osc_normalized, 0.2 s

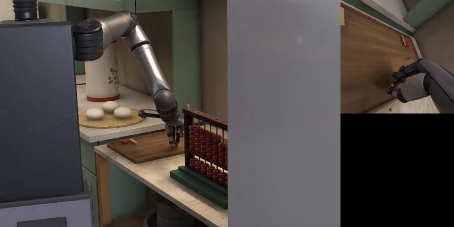R 243 -451 33, 0 0 -100, 82 -57 0, 7, tips 12 29 104, 20 48 106, 5 48 105, -9 36 47. Base. Camera -1583 -54 628, 95 -20 -25, -22 -98 -3

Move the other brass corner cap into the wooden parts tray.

[0.003, -0.001, -0.018, 0.000, 0.000, 0.000, 1.00, 0.000, 0.000, 0.000, 0.000, 0.000, 0.000, 0.000, 0.000, 0.000, 0.000, 0.000, 0.000, 0.000, 0.000, 0.000]
